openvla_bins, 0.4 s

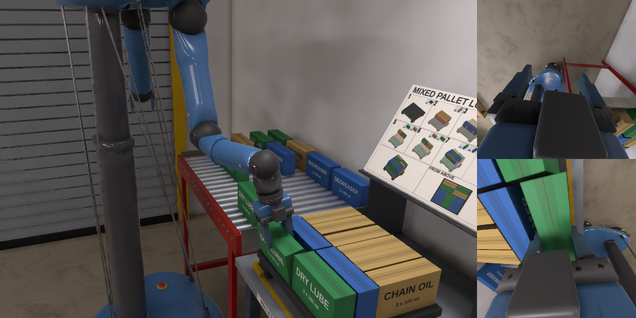R 110 216 1118, 20 90 38, -91 31 -26, 55. L -509 -263 2185, -1 94 34, 97 -8 24, 94. Base. Camera 687, 1 -94 -34

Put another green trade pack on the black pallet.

128 128 128 128 128 128 189 128 128 128 128 128 128 255 128 128 128
